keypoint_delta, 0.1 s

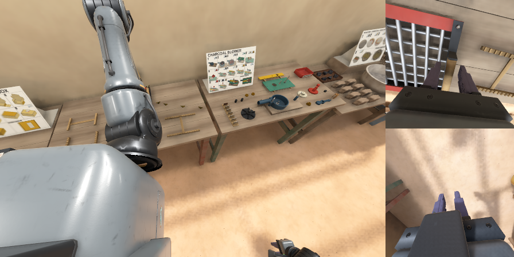R 404 835 -163, 0 100 0, 9 -1 -100, 24. L -279 701 501, -1 100 0, 96 1 27, 42. Base. Head 85 58. Camera 1606, 0 85 53, 100 0 0

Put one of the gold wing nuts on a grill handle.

R500500500 L500498500500500500500500500 B500500500
